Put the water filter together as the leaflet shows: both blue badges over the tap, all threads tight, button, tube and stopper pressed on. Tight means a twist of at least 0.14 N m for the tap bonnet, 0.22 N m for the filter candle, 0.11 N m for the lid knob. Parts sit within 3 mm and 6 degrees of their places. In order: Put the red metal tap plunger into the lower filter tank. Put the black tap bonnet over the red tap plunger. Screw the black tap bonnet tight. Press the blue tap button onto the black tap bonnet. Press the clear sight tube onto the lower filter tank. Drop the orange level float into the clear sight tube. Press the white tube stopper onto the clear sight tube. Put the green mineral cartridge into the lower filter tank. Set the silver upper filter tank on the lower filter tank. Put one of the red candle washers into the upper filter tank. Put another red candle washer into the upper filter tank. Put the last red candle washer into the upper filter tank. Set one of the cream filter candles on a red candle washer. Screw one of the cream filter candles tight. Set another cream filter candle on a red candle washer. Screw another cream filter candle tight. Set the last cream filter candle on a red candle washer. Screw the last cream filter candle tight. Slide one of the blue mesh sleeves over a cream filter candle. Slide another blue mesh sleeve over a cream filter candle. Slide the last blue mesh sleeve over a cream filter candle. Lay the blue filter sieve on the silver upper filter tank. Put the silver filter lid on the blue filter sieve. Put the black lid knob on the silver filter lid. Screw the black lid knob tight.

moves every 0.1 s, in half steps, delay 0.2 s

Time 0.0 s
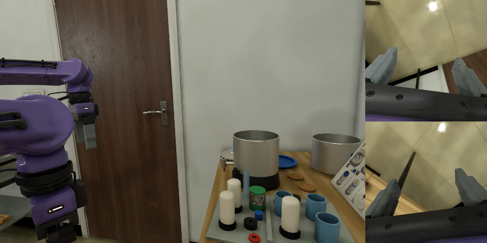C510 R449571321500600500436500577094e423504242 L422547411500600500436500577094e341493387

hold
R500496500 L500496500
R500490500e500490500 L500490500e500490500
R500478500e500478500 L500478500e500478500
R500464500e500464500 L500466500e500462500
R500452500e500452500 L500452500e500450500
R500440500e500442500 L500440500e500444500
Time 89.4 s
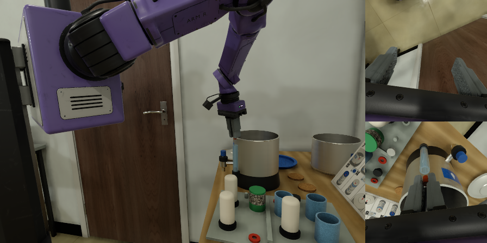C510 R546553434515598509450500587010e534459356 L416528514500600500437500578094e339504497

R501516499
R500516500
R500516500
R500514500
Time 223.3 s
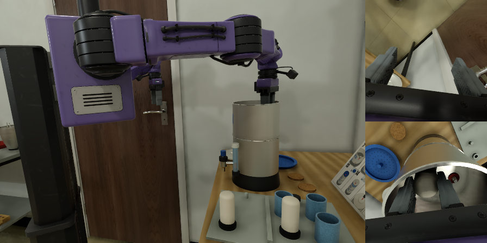C510 R580537444500600500434500425048e535482374 L466528527500600500464500593094e389503535

R497490497500500500500
R496496499
hold
hold
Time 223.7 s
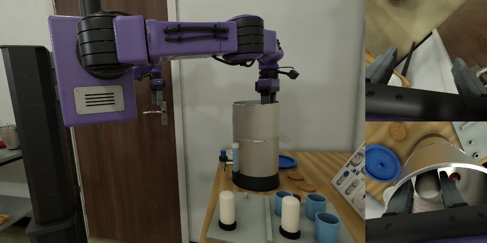C510 R580536444500600500433500426045e535481373 L467528528500600500464500593094e389503535

hold
hold
hold
hold
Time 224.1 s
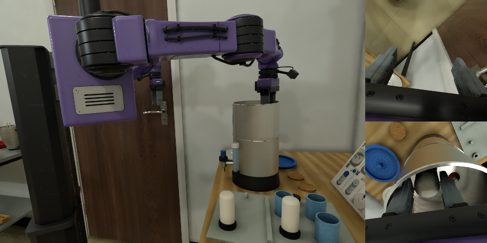C510 R580536444500600500433500425045e535481373 L467528528500600500464500593094e389503535

hold
R500490500500472500500
R499482499500442500500
R499480499500406500500
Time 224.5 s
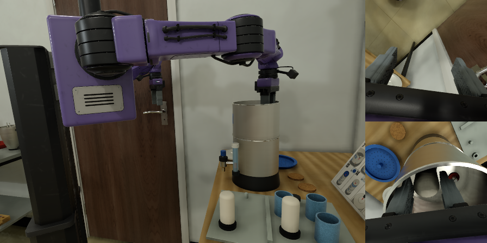C510 R580536444500600500433500425045e535481373 L467528528500600500464500593094e389503535

R499486499500386500500
R499494499500382500500
R500500500500392500500
R500500500500424500500
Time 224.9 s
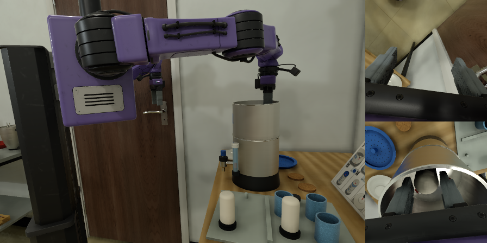C510 R580533444500600500473500404045e535478373 L467528528500600500464500593094e389503535

R501500499500456500488
hold
hold
hold
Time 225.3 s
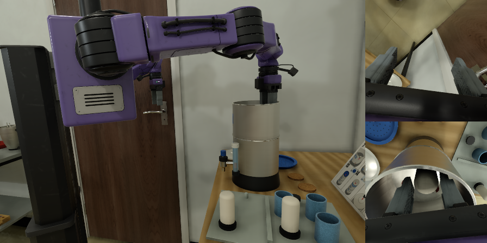C510 R580534444500600500513500401038e535477373 L467528528500600500464500593094e389503535

hold
R500504500500500500493
R500508500500504500504
R501512501500520500500
R500516503500540500500
R501520501500556500500
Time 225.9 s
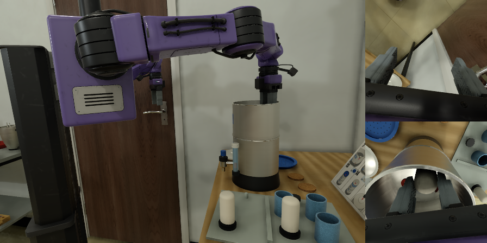C510 R580534444500600500513500401038e535477373 L467528528500600500464500593094e389503535

R500522503500566500500
R500524503501570501500
R501526501501570501500e503524497
R501528501501572501500e503530497
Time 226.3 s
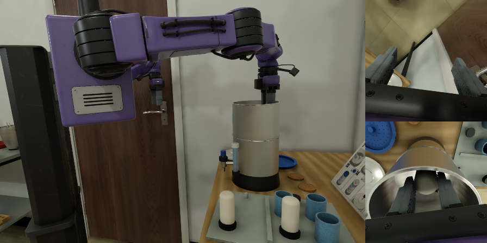C510 R580534444501600500485500401039e535478373 L466528527500600500464500593094e389503535

R501530504500572503500e500528503
R503530503500572503500
R501530504500566503500
R503528503500550500500
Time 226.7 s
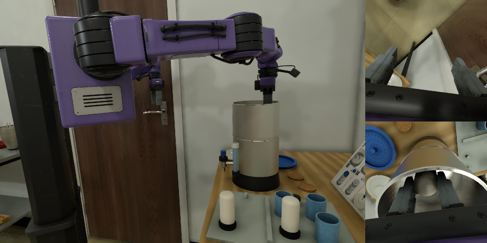C510 R580535444501600500452500413039e535481373 L466528527500600500464500593094e389503535

R501526504500532500500
hold
hold
hold
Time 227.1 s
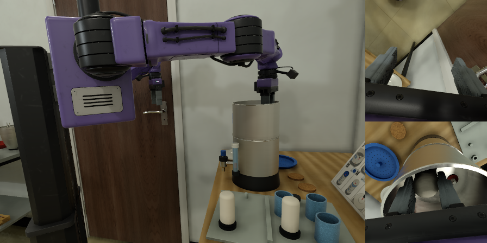C510 R580536444501600500435500424039e535481373 L466528527500600500464500593094e389503535

hold
R503510503501502501514
R501500501501502501507
R503488500
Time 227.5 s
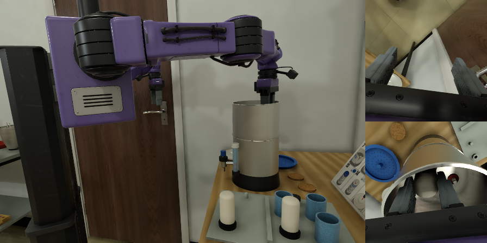C510 R579537444500600500434500425052e535482374 L466528527500600500464500593094e389504535

hold
hold
R499496499
hold
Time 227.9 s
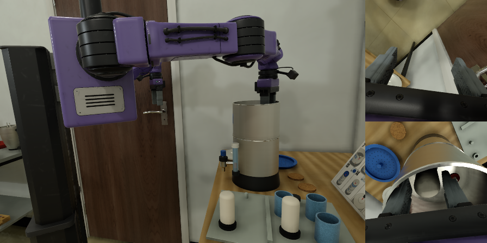C510 R580536444500600500434501425045e535481373 L467528528500600500464500593094e389503535

hold
hold
hold
hold
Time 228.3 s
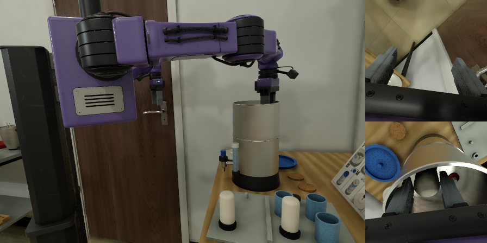C510 R580536444500600500433500425045e535481373 L467528528500600500464500593094e389503535

hold
R501500499
R501500499500500500491
hold
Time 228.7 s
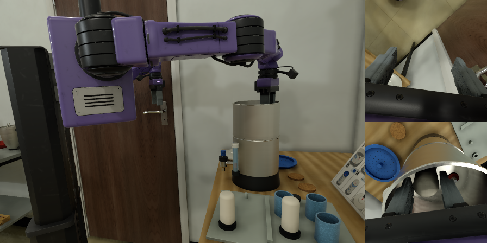C510 R580536444500600500433500425045e535481373 L467528528500600500464500593094e389503535

hold
R501500499500496500500
R501500501500490500497
R503500503500484500500
R503500503500482500500
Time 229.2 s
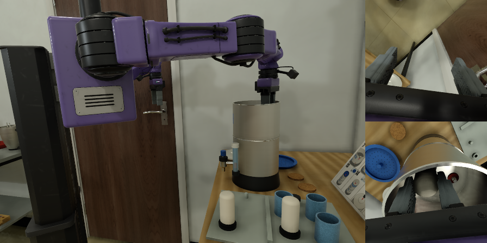C510 R580536444500600500434500425039e535481373 L467528528500600500464500593094e389503535

hold
R501500501500492500514
R501500501500496500506
hold
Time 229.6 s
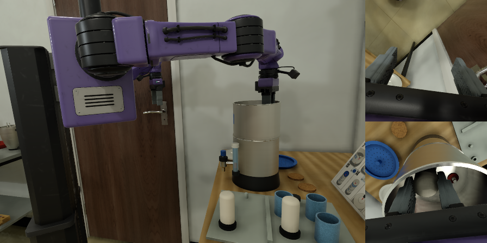C510 R580536444500600500440500420041e535481374 L467528528500600500464500593094e389503535

hold
hold
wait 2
R499472499
R499442496
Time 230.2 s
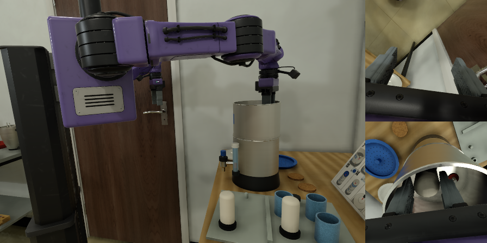C510 R581536445500600500441500420045e535481374 L467528528500600500464500593094e389503535

R495414477500496500500
R488406450500492500500
R478424406500486500500
R470448367500482500500
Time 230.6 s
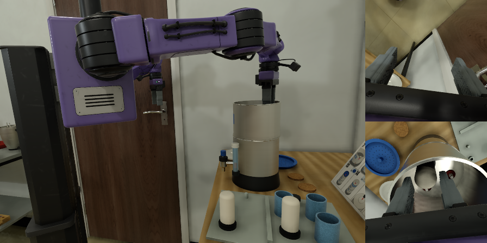C510 R580526442500600500442500419045e535476371 L467528528500600500464500593094e389503535

R465482336500478500500
R461508323499476501509
R459532321499474501500
R458550326499474501500
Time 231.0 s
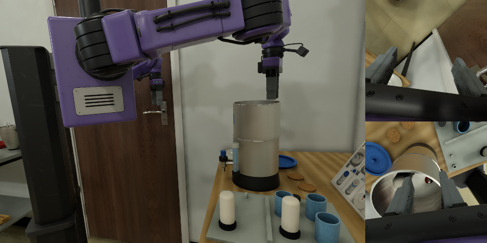C510 R576520421501600501450501413054e535472347 L467528528500600500464500593094e389503535

R459570333499476501500
R460586340499478504500
R463604348500478503500
R466620360500480503500
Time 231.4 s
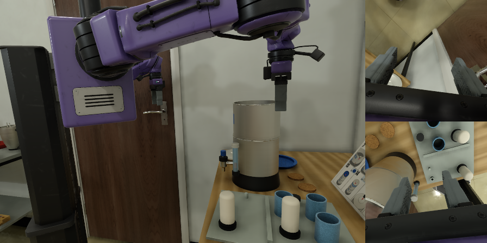C510 R570529396501600501462501408054e528477322 L467528528500600500464500593094e389503535

R470636378499482501500
R474648397499486501500
R481652423499488501500
R486650446e478544480
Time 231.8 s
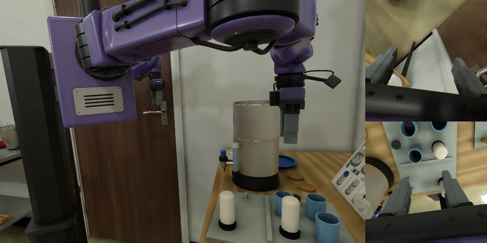C510 R566548376500600501471501404054e517483308 L467528528500600500464500593094e389503535

R492628469e492540494
R496598484e501532504
R497560494e503516506
R499530499
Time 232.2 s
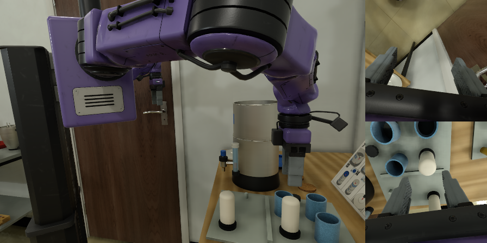C510 R564569369499600500474500403054e515489306 L467528528500600500464500593094e389503535

hold
hold
hold
hold
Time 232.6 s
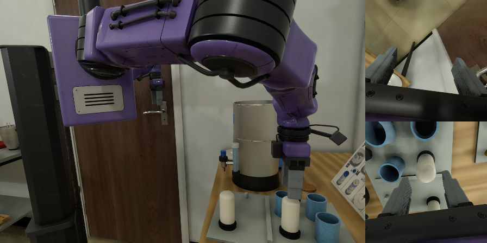C510 R564573369500600500474500403054e515490306 L467528528500600500464500593094e389503535

R501520499
R503540500499500499500
R501552499
R501548501
R500534500
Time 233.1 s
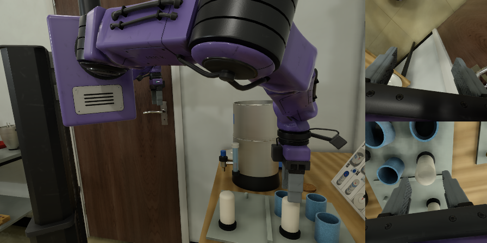C510 R564577369500600500474500403054e516491307 L467528528500600500464500593094e389503535

hold
hold
hold
hold
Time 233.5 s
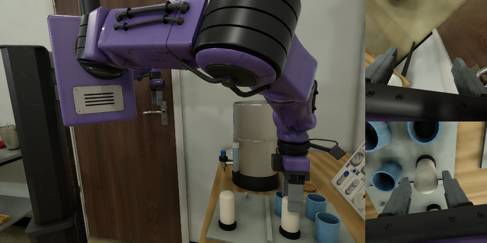C510 R564581369500600500474500403054e517492308 L467528528500600500464500593094e389503535

R500500500500500500482
hold
hold
hold
hold
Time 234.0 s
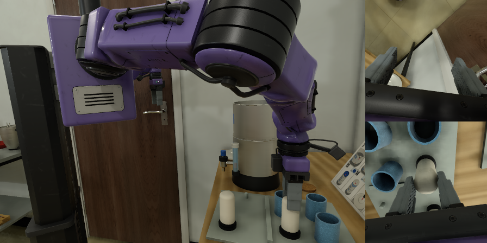C510 R564581369500600500474500403039e517492308 L467528528500600500464500593094e389503535

R500500500500500500496
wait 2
R500470500
R500438500
R500390503
R500356506500496500500
R500332517500488500500
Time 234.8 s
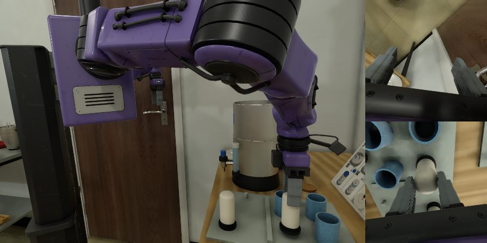C510 R564575369500600500474500403039e516490307 L467528528500600500464500593094e389503535

R500320528501476501500
R500320545501462501500
R502322562500450500500e527458527
R501330581499434501500
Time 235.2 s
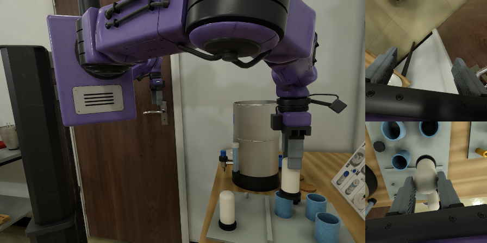C510 R564549372501600500483500401039e515483305 L467528528500600500464500593094e389503535

R501336598499422501500
R502346613499408501500
R503358626500398500500
R504372639500390500500
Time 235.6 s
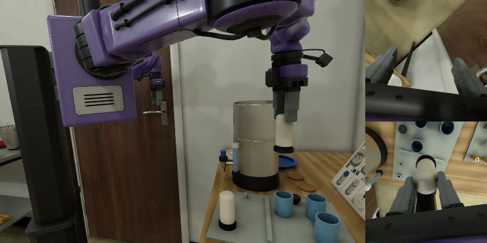C510 R565524385500600500520500402039e522475313 L467528528500600500464500593094e389503535

R504386647501382499500
R503402651501378499500
R503418654501374499500
R504436656501374499500
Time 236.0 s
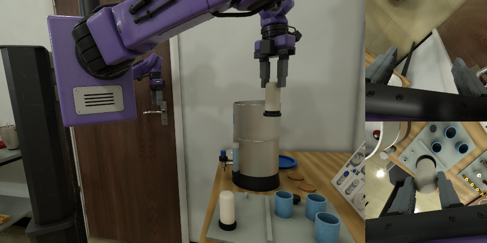C510 R565506406500600500572500430039e529464332 L467528528500600500464500593094e389503535

R504454656501372499500
R504476656501372499500
R504500656501374499500
R506536651501376499500
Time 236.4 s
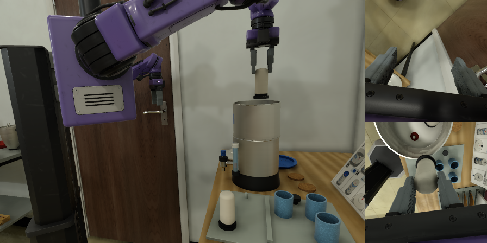C510 R566497430499600500599500490039e531456354 L467528528500600500464500593094e389503535

R504572644501384499500
R505606616501406499500
R504628583501432499500
R504622547501460499500
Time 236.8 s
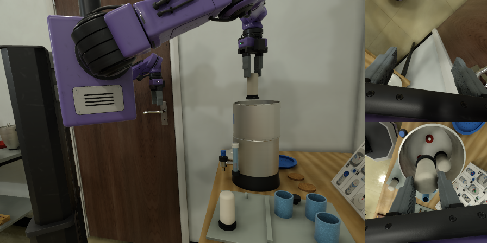C510 R566504452500600500587501549039e530458377 L467528528500600500464500593094e389503535

R503600520
R501564504
hold
hold
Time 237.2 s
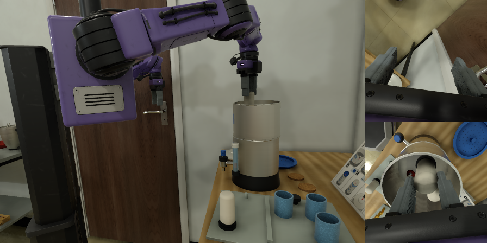C510 R567521458500600500577500563039e531467382 L467528528500600500464500593094e389503535

hold
hold
R500500500
hold
R500504500
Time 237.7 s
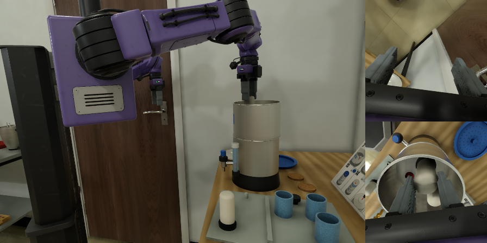C510 R567523458500600500577500563039e531468382 L467528528500600500464500593094e389503535

R499508501
R500512503
R500512503
R501514501
R501514501
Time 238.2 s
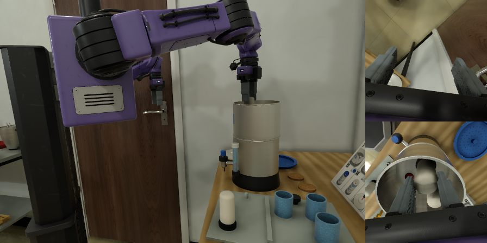C510 R567524458500600500577500563039e531468382 L467528528500600500464500593094e389503535

R500514500
R500512500
R499512499
R500512500
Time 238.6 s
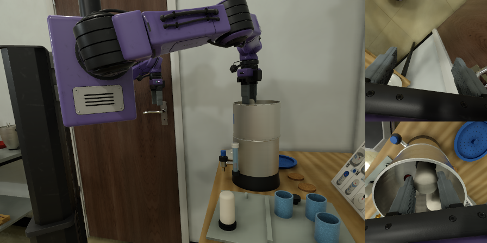C510 R567526458500600500577500563039e531470382 L467528528500600500464500593094e389503535

R500514500
R500514500
R500512500e503516500
R499510499e503514497
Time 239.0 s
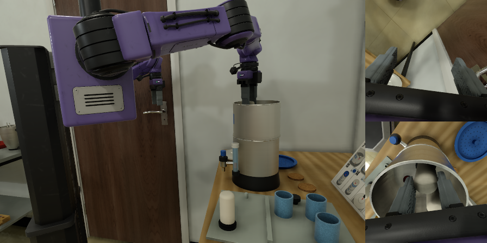C510 R567528458500600500577500563039e531471382 L467528528500600500464500593094e389503535

R499508499
R499508499
R500510500
R500512500
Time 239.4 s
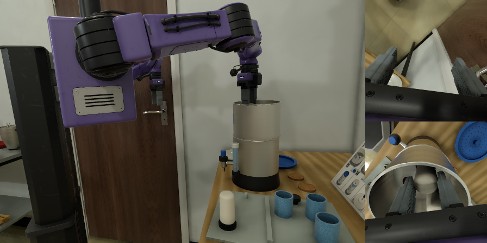C510 R567530458500600500577500563039e532473382 L467528528500600500464500593094e389503535

R500512500
R500512500
R500510500
hold
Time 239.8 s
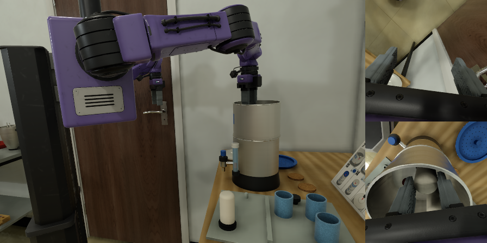C510 R567532458500600500577500563039e532474382 L467528528500600500464500593094e389503535

hold
R499502499499498501500
hold
hold
hold
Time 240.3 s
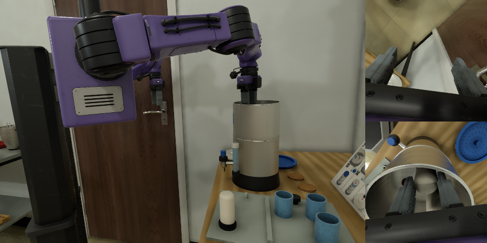C510 R567532459500600500577499564039e532474382 L467528528500600500464500593094e389503535

R500502497499520501500
R500502497499542501500
R500502497499566501500
R500502497499582501500
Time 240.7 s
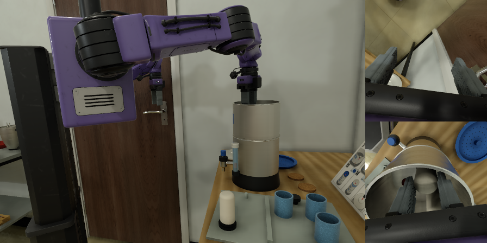C510 R567532459500600500581499559039e532474382 L467528528500600500464500593094e389503535

R501502496500590503500
R503502497501594501500
R503502497501588501500
R503502497500578500500
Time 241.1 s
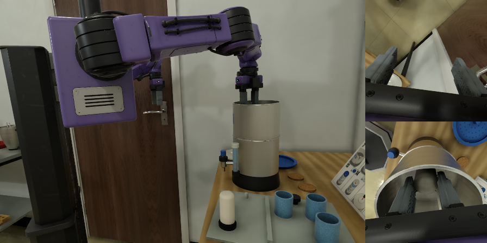C510 R567532459500600500598500519039e532475382 L467528528500600500464500593094e389503535

R503502497499554501500
R501502496499532501515
R501502496499514501506
hold
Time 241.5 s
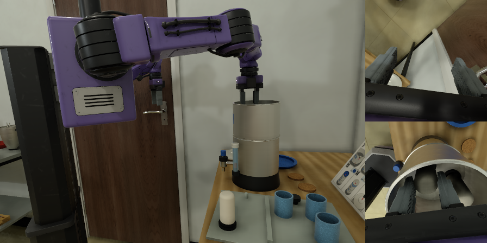C510 R567532458500600500599500485048e532475382 L466528528500600500464500593094e389503535

R500500500
R499496501
R497488500
R496478499
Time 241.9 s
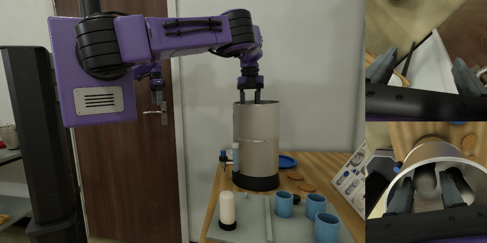C510 R567533458500600500599500483045e532475382 L467528528500600500464500593094e389503535

R497472497
R499472499
R500478500
R500486500500496500492
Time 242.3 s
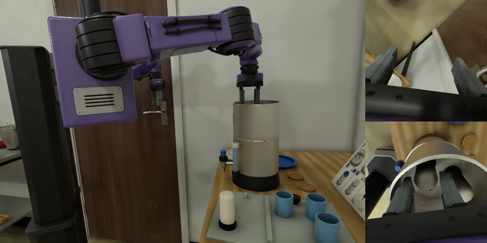C510 R567529458500600500599500483045e532474381 L467528528500600500464500593094e389503535

R500494500500470500500
R500498500500438500500
R501500499500402500500
R500500500500376500500
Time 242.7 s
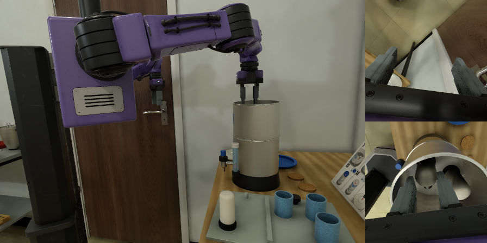C510 R567528458500600500600500494037e532472382 L467528528500600500464500593094e389503535

R500500500500362500500
R500500500500356500500
R500500500500354500500
R500500497500352500500
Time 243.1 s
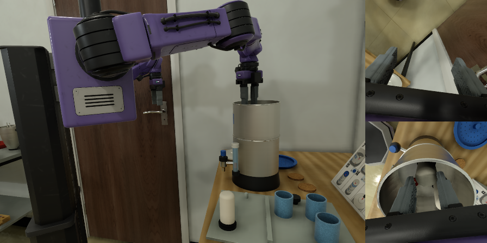C510 R567528458500600500582500557037e532471382 L467528528500600500464500593094e389503535

R499500499500352500500
R501500499500354500492
R500500500500364500500
R500500500499382501500
